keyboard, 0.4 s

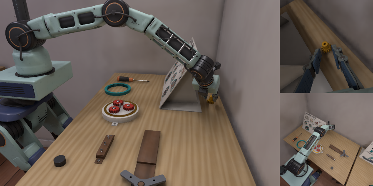R 327 418 863, 38 71 60, 84 0 -55, 32. Base. Camera 466, 0 42 91, 100 1 0

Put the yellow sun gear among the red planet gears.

> d6 f3 w8 x4
